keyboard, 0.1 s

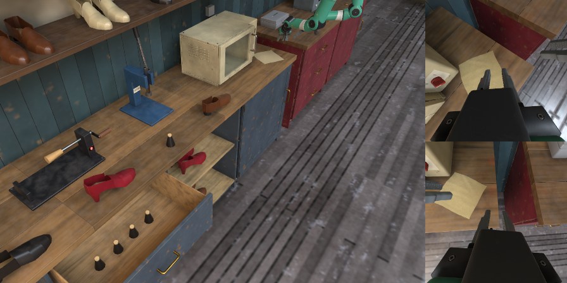R 636 1082 2487, -44 79 43, 70 0 72, 26. L 509 1082 2426, -6 79 61, 100 0 10, 26. Base. Camera 2139, 0 65 76, 100 0 0

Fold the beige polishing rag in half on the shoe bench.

B 5 25 0.0
